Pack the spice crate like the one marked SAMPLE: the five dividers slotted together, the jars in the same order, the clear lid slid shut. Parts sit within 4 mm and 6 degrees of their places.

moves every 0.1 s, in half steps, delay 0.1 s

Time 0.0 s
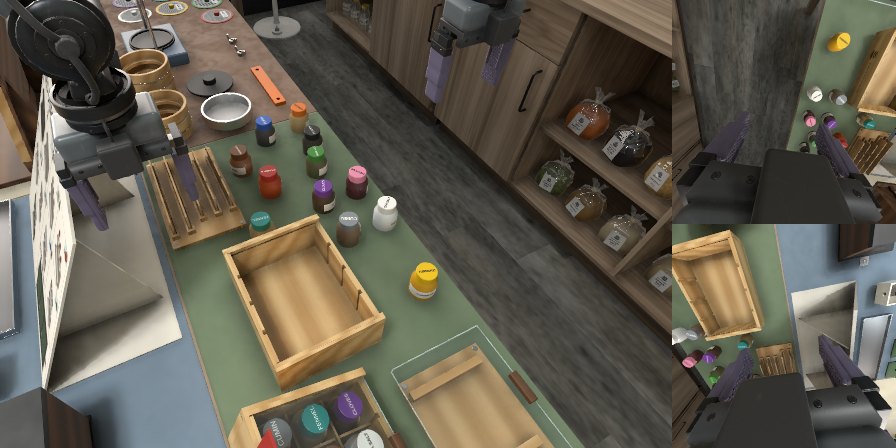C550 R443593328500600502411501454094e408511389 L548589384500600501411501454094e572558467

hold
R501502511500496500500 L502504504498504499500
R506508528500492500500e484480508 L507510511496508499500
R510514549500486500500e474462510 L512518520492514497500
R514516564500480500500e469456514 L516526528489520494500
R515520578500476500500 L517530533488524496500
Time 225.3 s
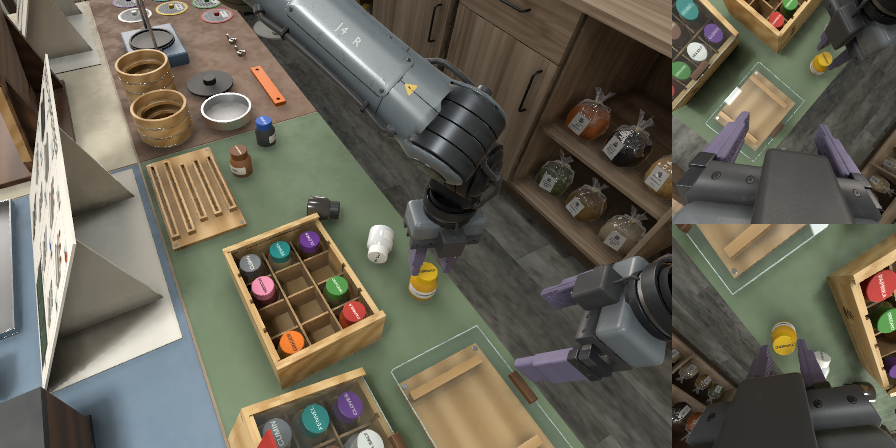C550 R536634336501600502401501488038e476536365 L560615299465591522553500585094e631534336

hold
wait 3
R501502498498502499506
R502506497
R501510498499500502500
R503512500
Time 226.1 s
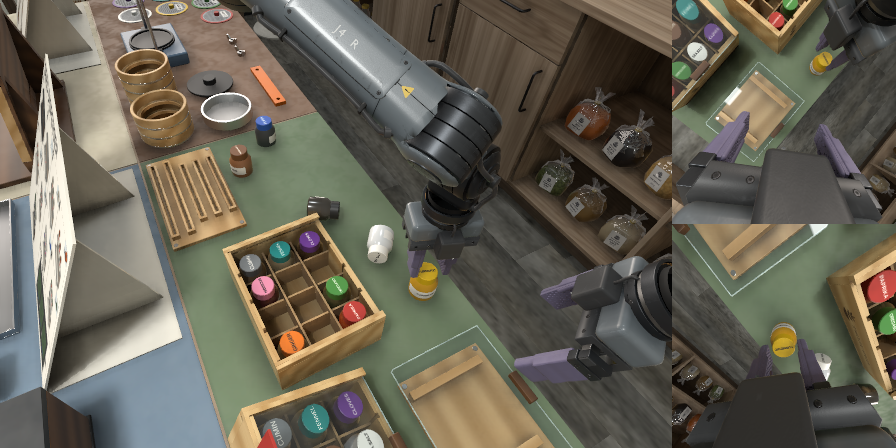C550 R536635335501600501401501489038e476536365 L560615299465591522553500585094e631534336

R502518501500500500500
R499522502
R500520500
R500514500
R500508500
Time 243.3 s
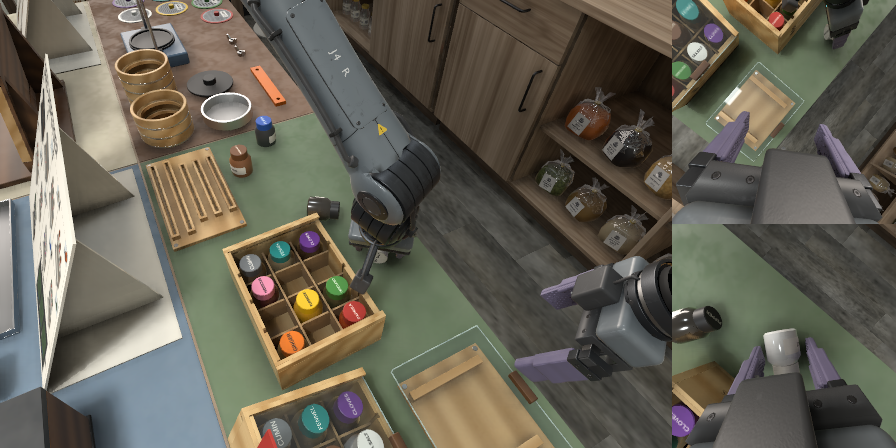C550 R524648356507591540598501480060e478531361 L560615299465591522553500585094e631535336

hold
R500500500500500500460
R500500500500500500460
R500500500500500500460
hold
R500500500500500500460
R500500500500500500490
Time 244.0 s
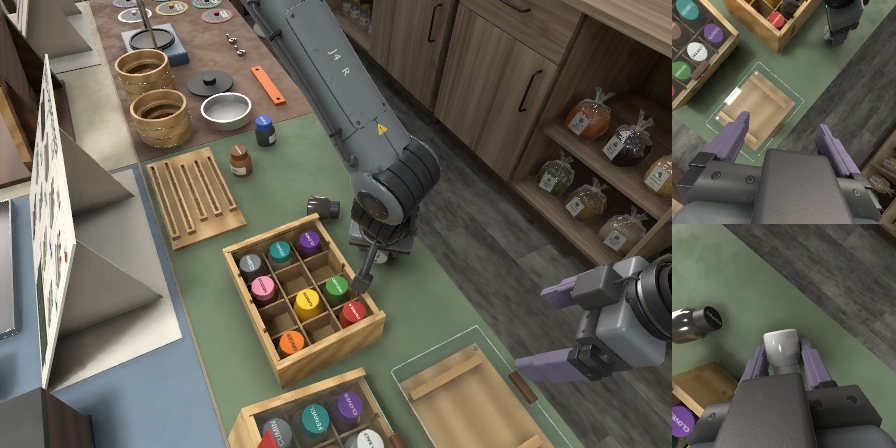C550 R524648356507591540598501480043e478531361 L560615299465591522553500585094e631535336

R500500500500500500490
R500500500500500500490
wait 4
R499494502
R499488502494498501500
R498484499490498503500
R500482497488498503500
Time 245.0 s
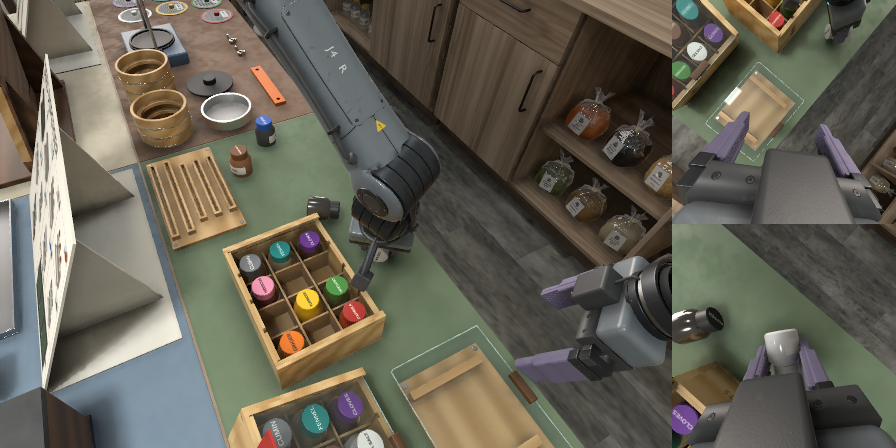C550 R523646356506592538598501481043e474529359 L560615299465591522553500585094e631535336

R502482497480496502500
R504486495476494504500
R505490494475492503500
R508494493473492502500
R506496495472492504500
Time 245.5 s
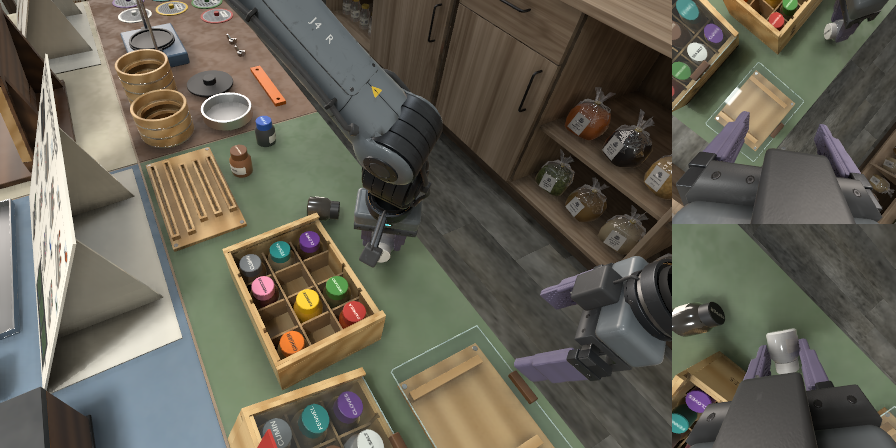C550 R524643355502598521599501485042e468526358 L560615299465591522553500585094e631535336

R506498495472492504500
R508498493473492502500e492506504
R506500495473492502500e489514511
R506500495473492502500
R508500493473492502500e493514512
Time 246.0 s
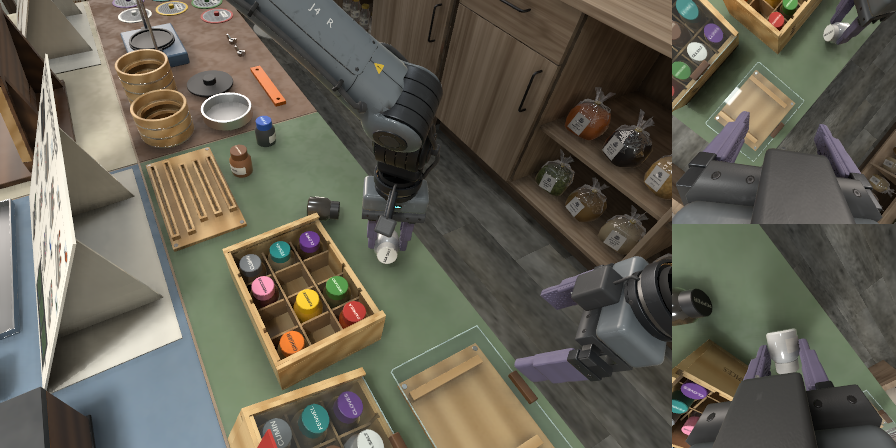C550 R526642354499600492600501493042e465527359 L560615299465591522553500585094e631535336

R509500492472492501500e487522517
R506502495472492501500e484522521
R508500493472490501500e487518517
R509500492473490499500e489514514
R508500493471492498500e497508508
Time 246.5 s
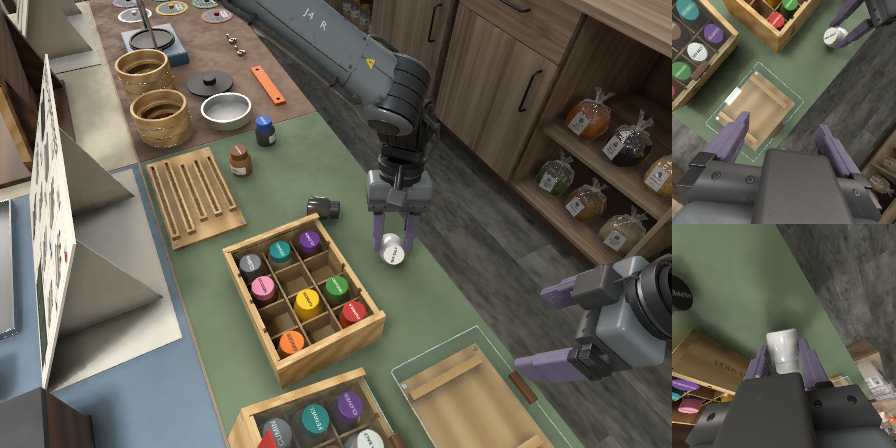C550 R528642353499595468600501501042e462531363 L560615299465591522553500585094e631535336

R508500493471492498500
R508500493473492499500
R509500492474492498500
R508498493475492496500e520502498
R511500496478492496500e489526524
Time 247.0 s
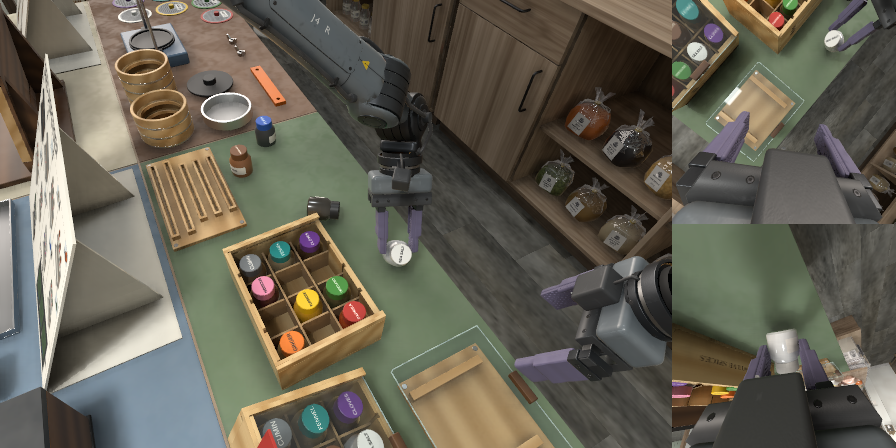C550 R531642351505582443600501509042e467531362 L560615299465591522553500585094e631535336

R508502499482494497500e469548549
R504500498480494497500e468558567
R502498494477492497500e483558568
R504498495475492496500e501552564
R506498492471492495500e515548559
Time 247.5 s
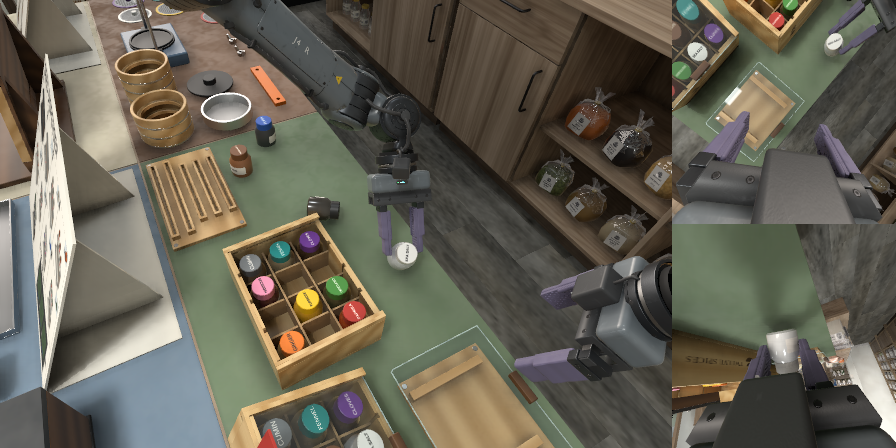C550 R532643350510572431599501514042e461543375 L560615299465591522553500585094e631535336

R508500493471492495500e523544558
R508502496471492495500e524538557
R505504496472490494500
R504506498476492494500e523528548
R501506498481494495500
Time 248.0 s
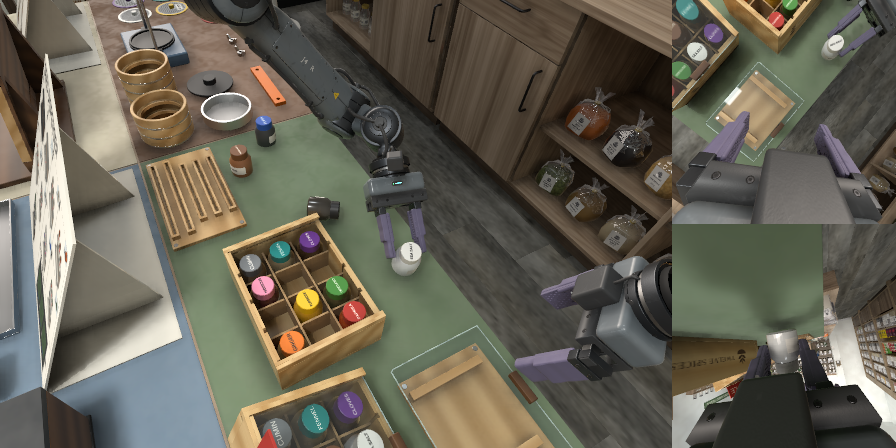C550 R533643349518551416598501522042e467554390 L560615299465591522553500585094e631535336

R499508502487496497500e512518537
R500504500492498497500
hold
hold
hold
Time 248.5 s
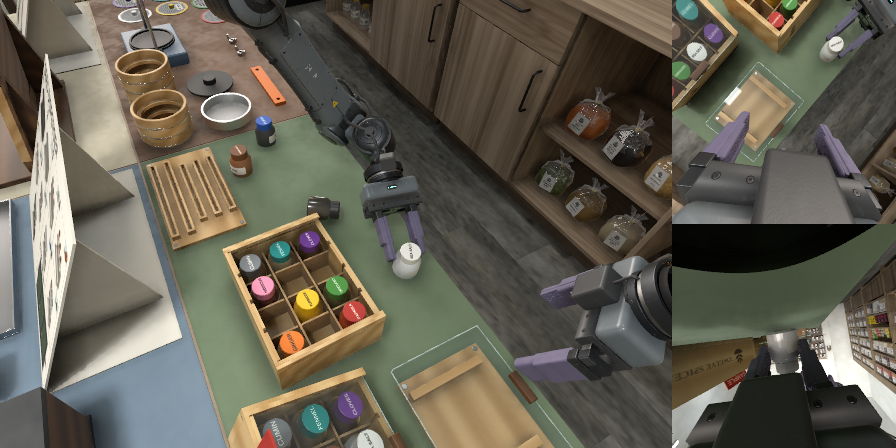C550 R534644349523541412597500525042e470558397 L560615299465591522553500585094e631535336

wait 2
R498502499499500502500
R498504499e499504512
R500506500
R500508503e499504514
R501498498e498498496
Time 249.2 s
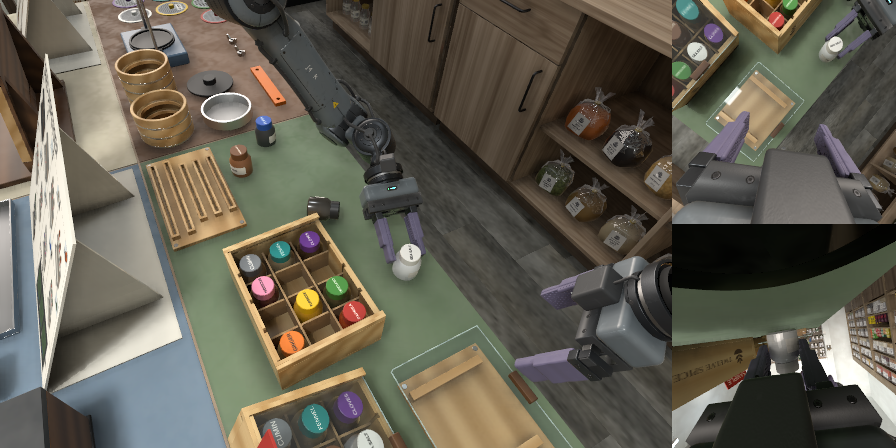C550 R533645349522540411597501525042e470559400 L560615299465591522553500585094e631535336

hold
hold
hold
R500500503
hold
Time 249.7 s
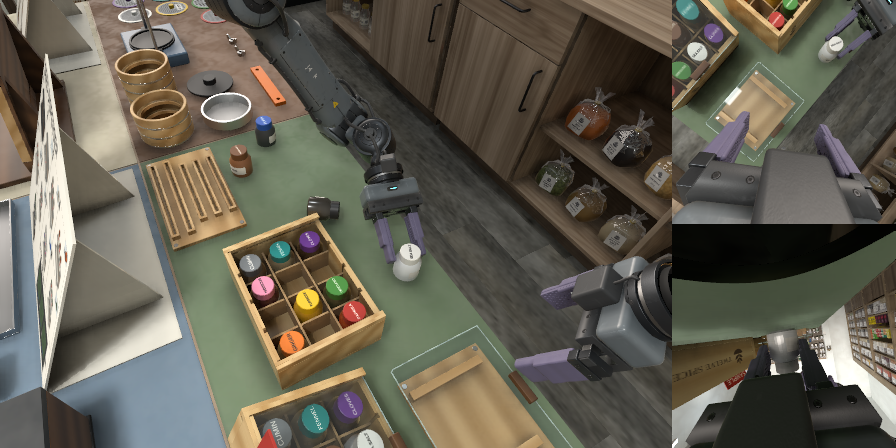C550 R533645348522541412597501525042e469558399 L560615299465591522553500585094e631535336

R500500500500500500514
R500500500500500500512
hold
hold
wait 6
R499494502506500502500
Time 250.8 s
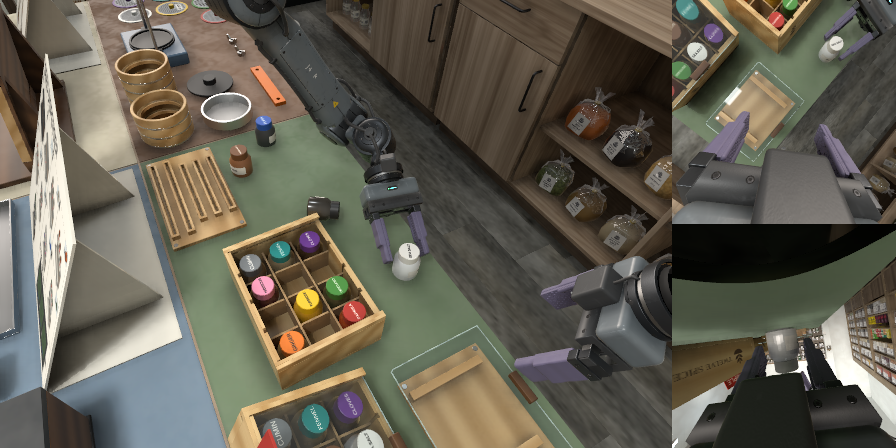C550 R533645349522541412597501525054e469558399 L560615299465591522553500585094e631535336

R499484502513502503500e466488481
R497472500519504505500e452486483
R499464502524506506500e447484487
R500462500525510507500e452486493
R500466497526512505500e464492505
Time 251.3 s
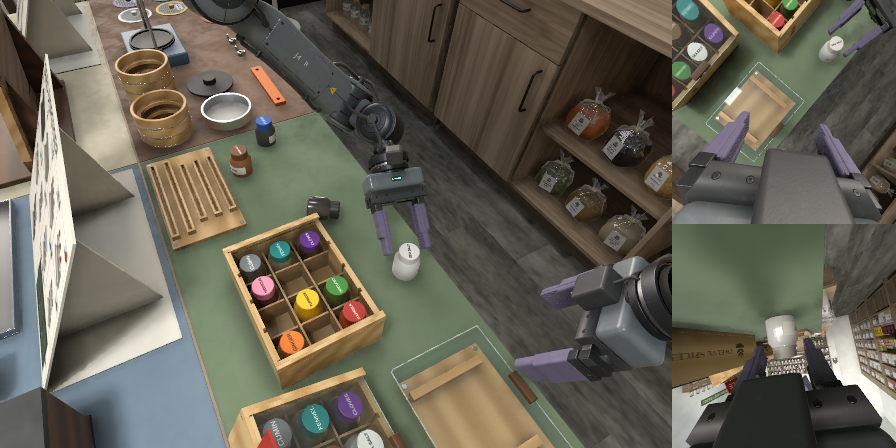C550 R533639349518553417598501522054e460555395 L560615299465591522553500585094e631535336

R500476497523518503500e485502516
R498488499520526503500
R500494500519530502500
R500496497516530499500
R498498499516530499500
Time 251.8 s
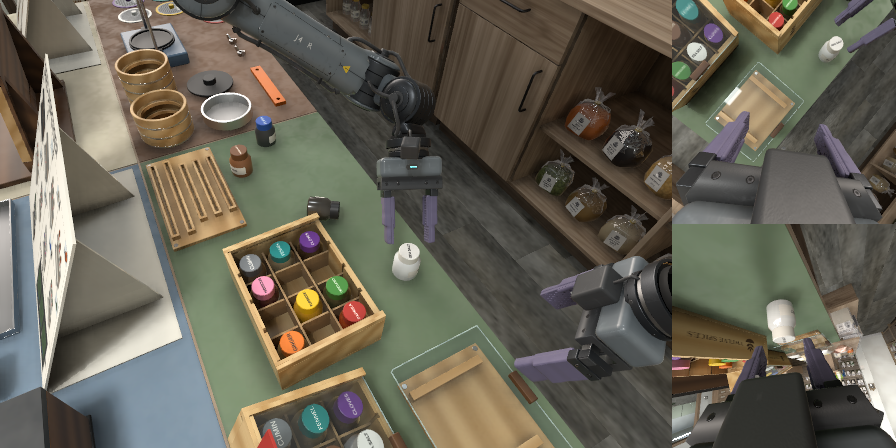C550 R533633348499572430600501499054e459556398 L560615299465591522553500585094e631535336

R497498500516532499500
R498498499515532497500
R498500499515532497500
R498498499515530497500
R498498499514530495500
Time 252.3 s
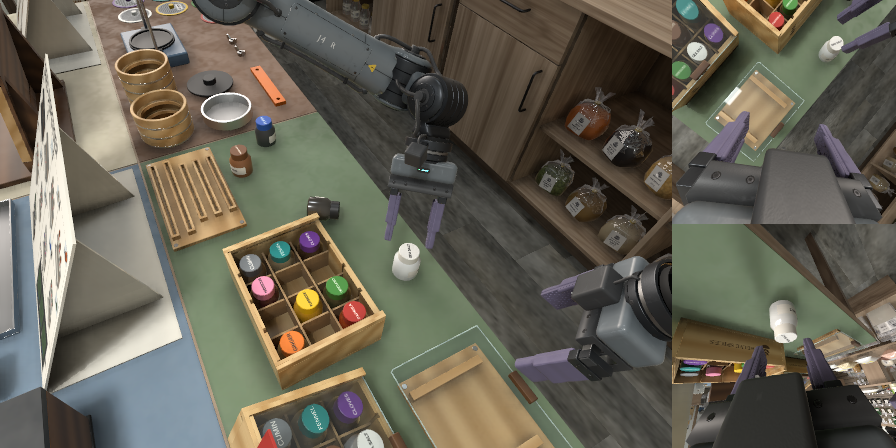C550 R533633347483580443596501473054e465558400 L560615299465591522553500585094e631535336

R498498499514532495500
R500500500515532494500
R501500498513530493500
R500500500512532491500
R500498500512532491500
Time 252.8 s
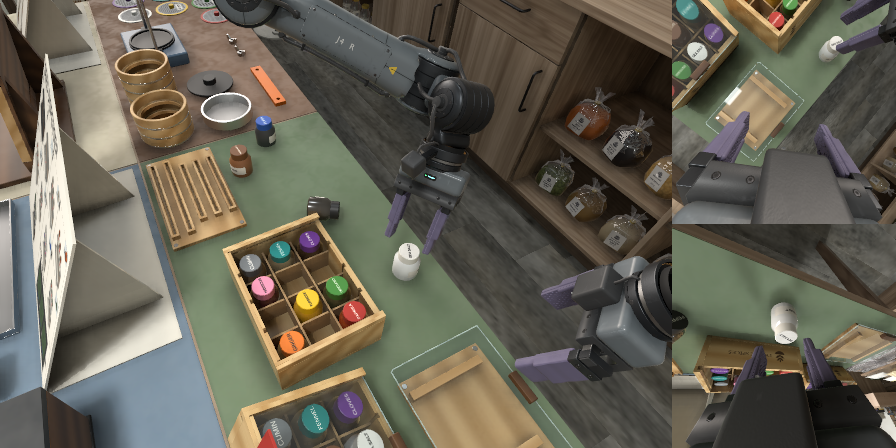C550 R533632346474588461584501446054e472560403 L560615299465591522553500585094e631535336

R500498500512532491500
R500500500510530490500
R501500498509530489500
R501500498509532489500
R501500498509532489500
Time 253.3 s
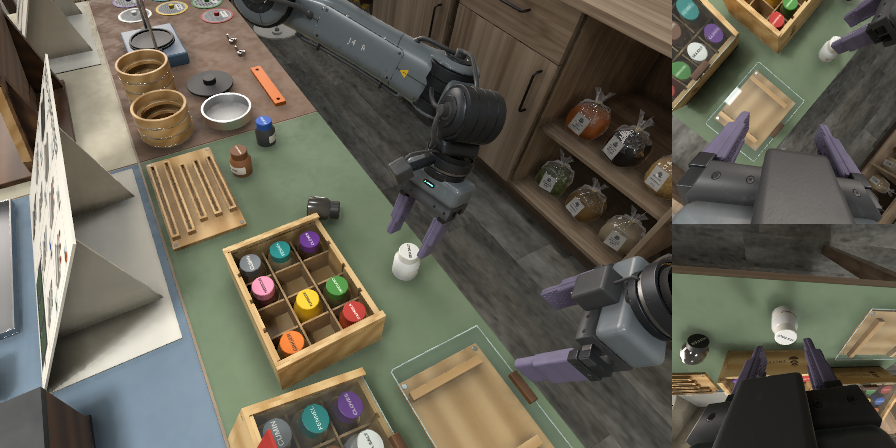C550 R533632345473594479564501423054e479561407 L560615299465591522553500585094e631535336

R500500500509530489500
R501500498507530488500
R501500498505532486500
R501500498505532486500
R501500498505532486500
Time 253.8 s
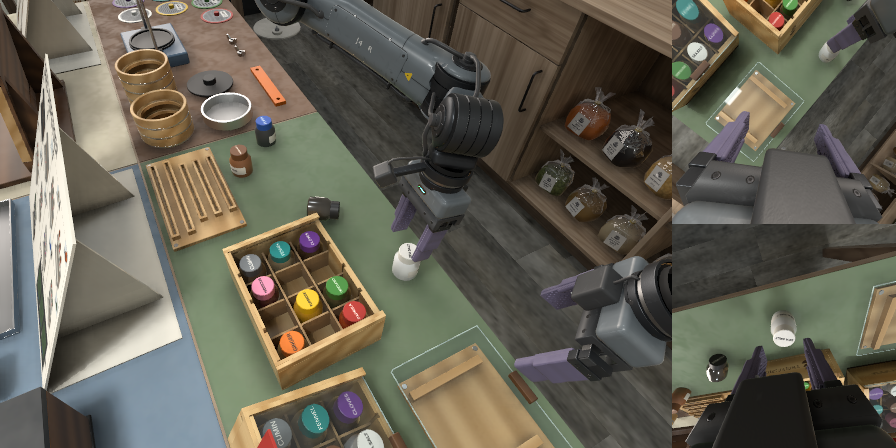C550 R532632345481598493538501408054e486562411 L560615299465591522553500585094e631535336

R501502498503532487500
R501502498503530487500
R500504500503530487500
R500506500500528490500
R500508503499526492500
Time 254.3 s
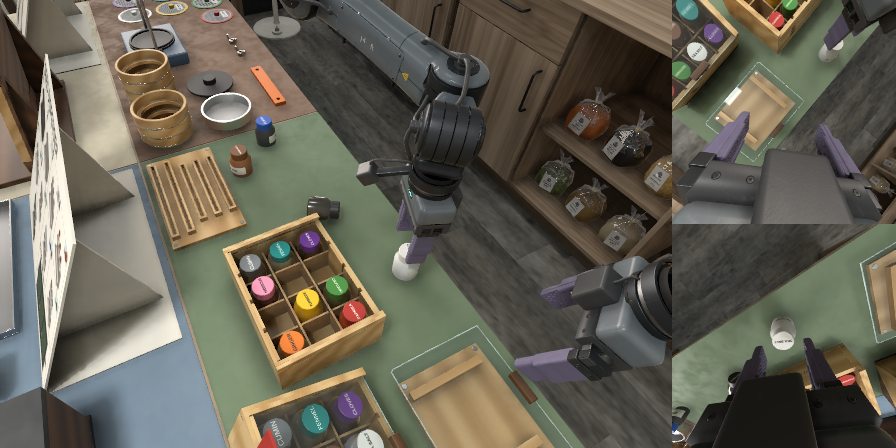C550 R532632344493600501509501400054e493562417 L560615299465591522553500585094e631535336

R502506501499520494500
R501506498501512496500
R500504497500506497500
hold
hold
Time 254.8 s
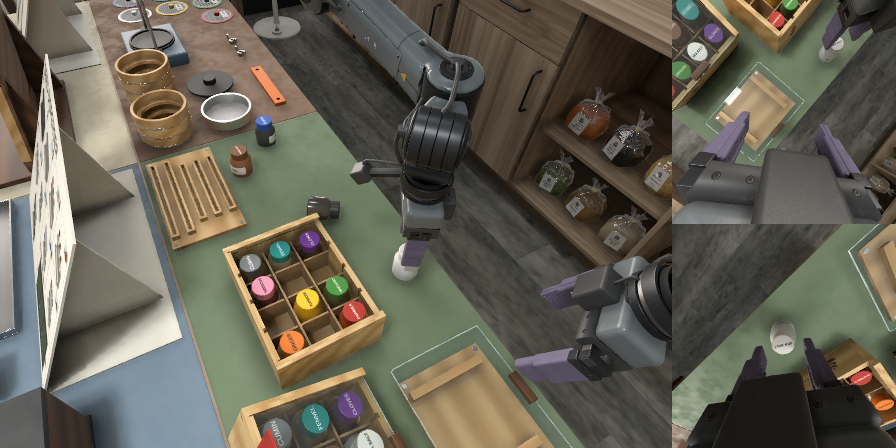C550 R532634344499600501493501400054e498561421 L560615299465591522553500585094e631535336

hold
hold
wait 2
Re487504500
Re477506500
Re476504502
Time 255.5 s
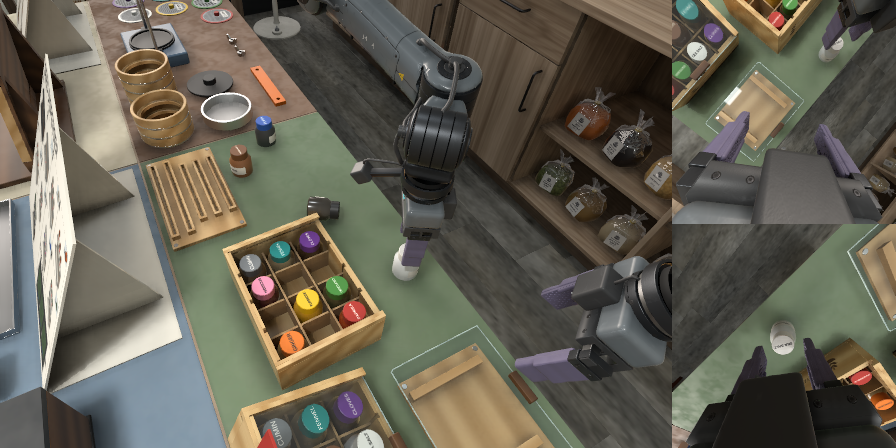C550 R532634344498600501493501400054e497562421 L560615299465591522553500585094e631535336

Re478504503
R501500498500500500490
R499504502e489502504
R502506501
R500510503
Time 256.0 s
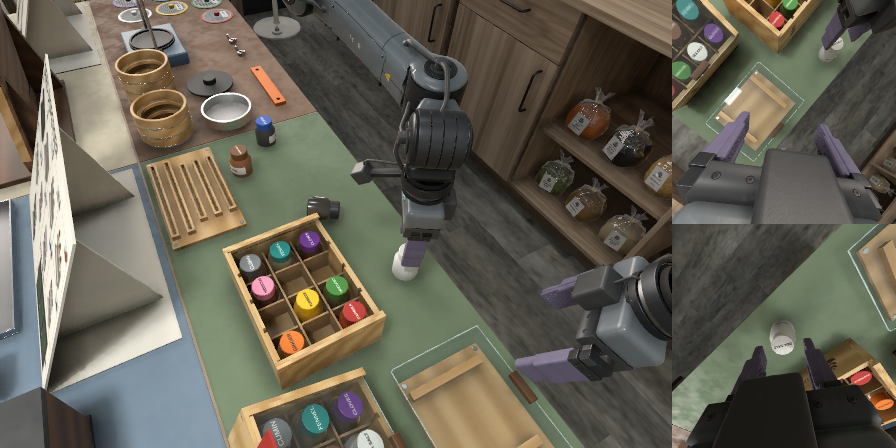C550 R531635344498600501493501400045e491562421 L560615299465591522553500585094e631535336

R502514501
R500522500
R500522500498498499500
R500518500
R500512500500500500500
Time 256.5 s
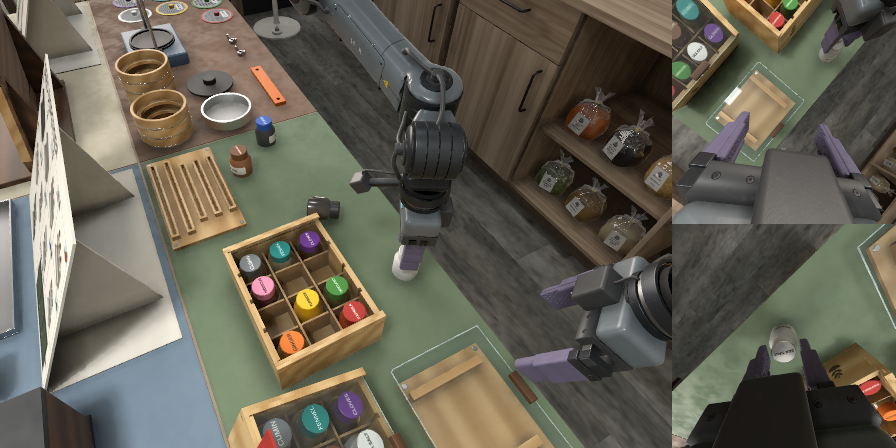C550 R532639344499600501494501400044e494562422 L560615299465591522553500585094e631535336

R500506500
hold
hold
R500500500500500500496
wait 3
R500500500500500500496
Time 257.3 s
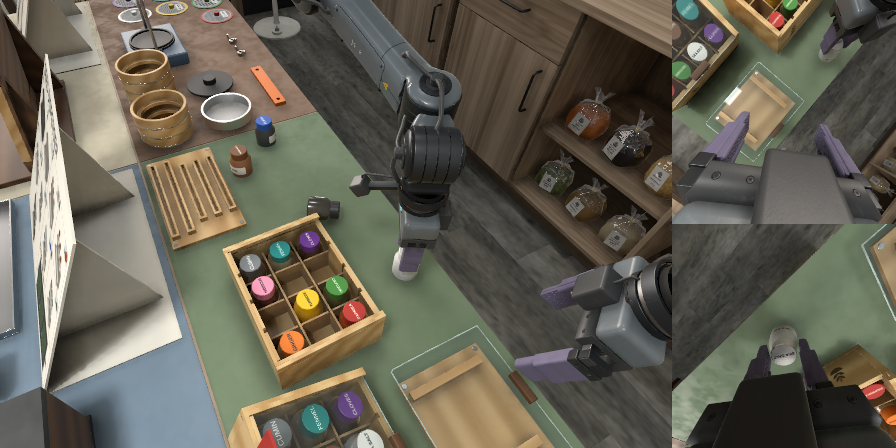C550 R532640344499600501494501400040e494562422 L560615299465591522553500585094e631535336

hold
R500500500500500500496
hold
R500500500500500500496
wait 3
R500490500
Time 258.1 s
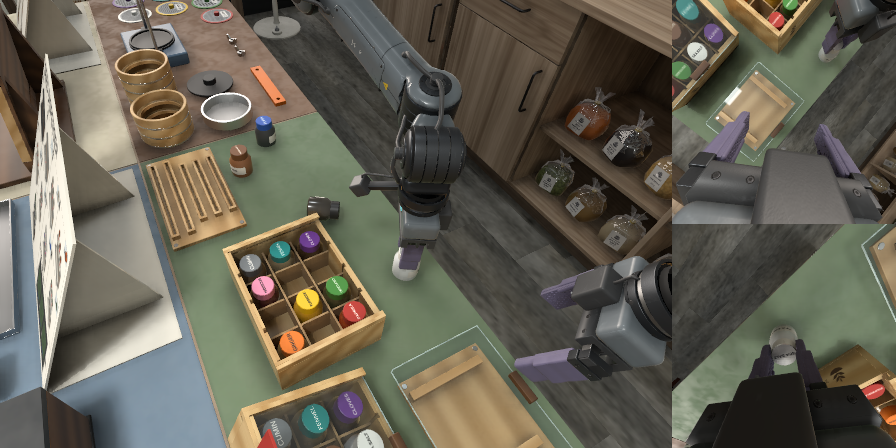C550 R532640344499600501494501400033e494562422 L560615299465591522553500585094e631535336

R500480500
R500470500
R500462500
R500456497
R501452498
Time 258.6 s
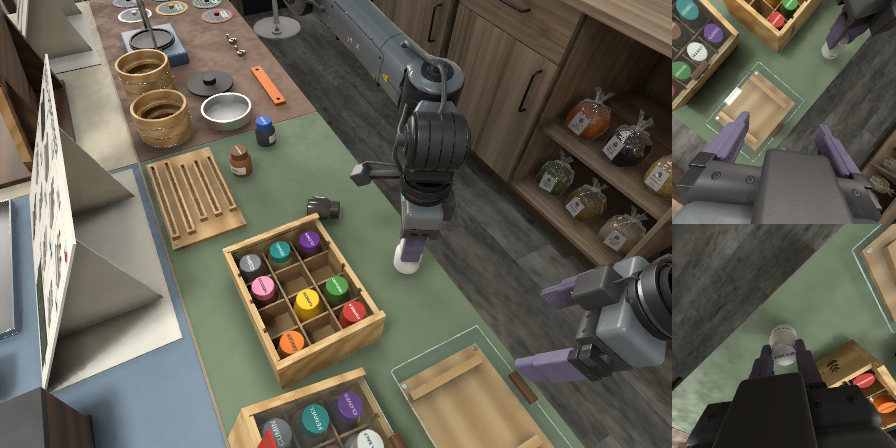C550 R532633344499600501494501400033e489563421 L560615299465591522553500585094e631535336

R497452500
R493454499500498500500
R484460498500494500500
R474466495500490500500
R463476492500486500500
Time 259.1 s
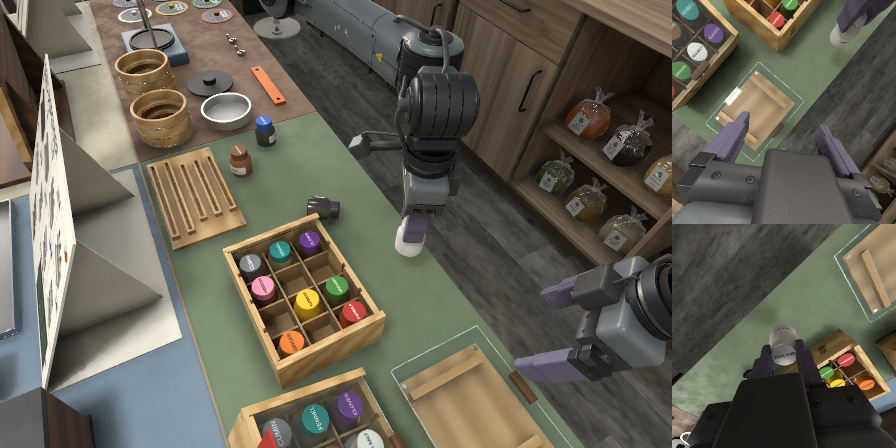C550 R529621343499600500497500400033e481563419 L560615299465591522553500585094e631535336

R455488490500484500500
R453496492500482500500
R453500492500482500500
R453502492500482500500
R453502492500482500500
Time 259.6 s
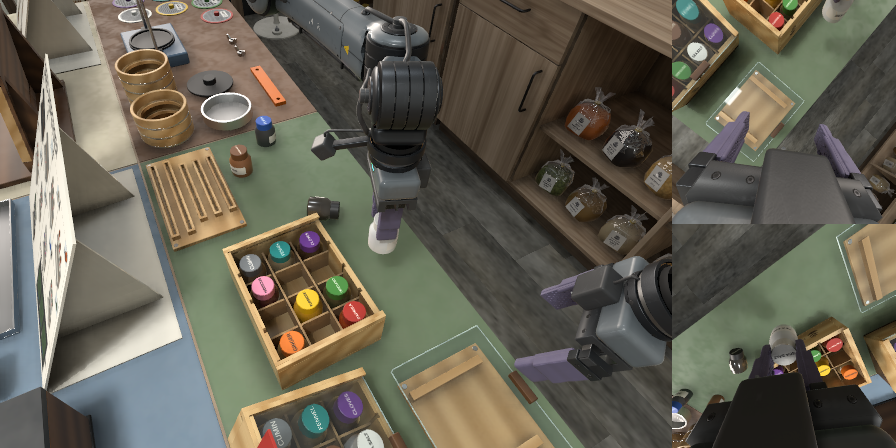C550 R519618342499600500511501401033e478563422 L560615299465591522553500585094e631535336

R454500494500484500500
R452498493500484500500
R452498493502482501500
R452498493499482502500
R458500492499484502500
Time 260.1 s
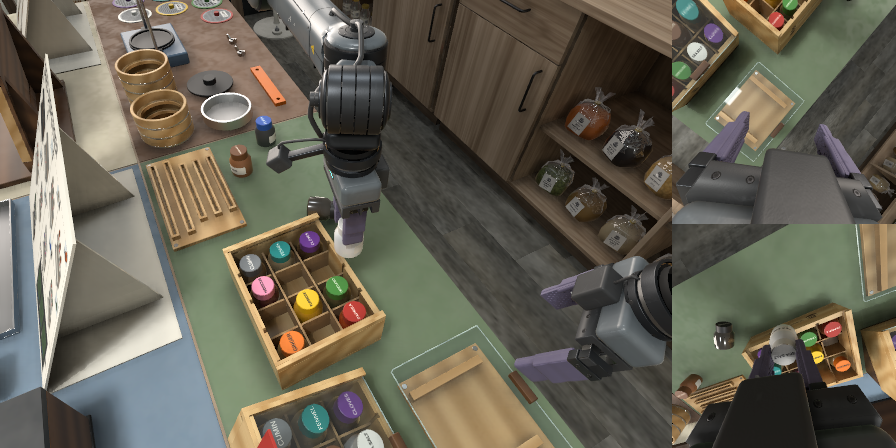C550 R506618340499600501528501404033e476564426 L560615299465591522553500585094e631535336

R464502495500488500500
R476506494500492500500
R488508496500496500500
R496506499
hold
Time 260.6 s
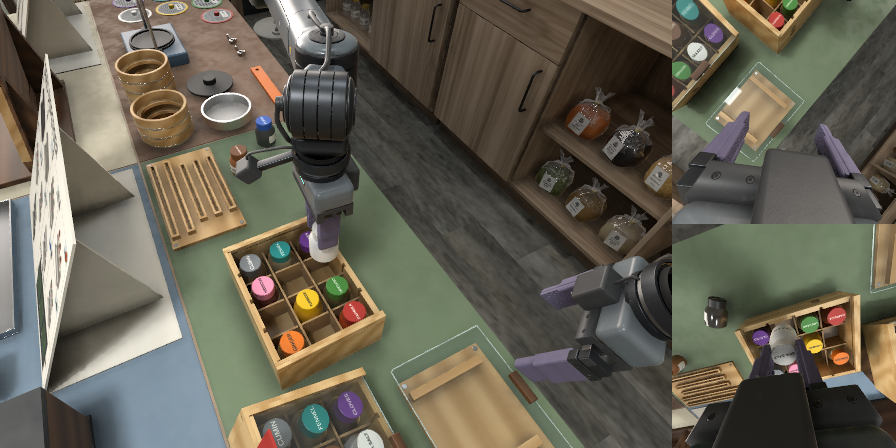C550 R498619338498600500538501407033e476564427 L560615299465591522553500585094e631535336

hold
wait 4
R498500499500498500500
R497502498
R497504498
R498506499
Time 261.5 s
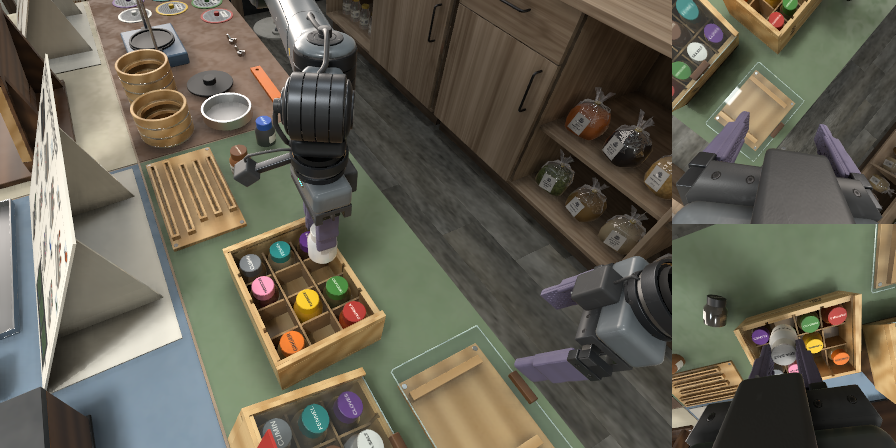C550 R497620338498600500539501408033e477564427 L560615299465591522553500585094e631535336

R500506500
R502506501
R501508498
R501508498
R500508497
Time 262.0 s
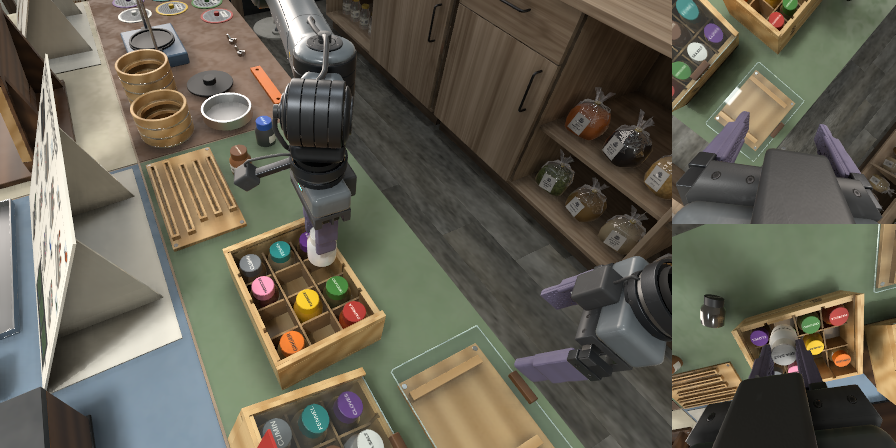C550 R497622338498600500539501408033e477564427 L560615299465591522553500585094e631535336

R498510499
R500512500
R500512500
R500510500
R500508500
